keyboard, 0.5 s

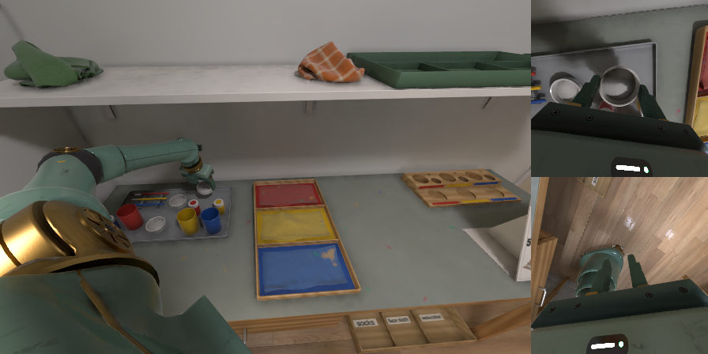R 408 486 -33, 4 100 4, 75 0 -66, 30. L -248 537 605, 8 97 25, 96 0 -27, 67. Base. Head 41 39. Camera 628, 0 63 78, 100 0 0

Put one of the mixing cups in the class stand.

L> d38 r16 s4 q2 x6
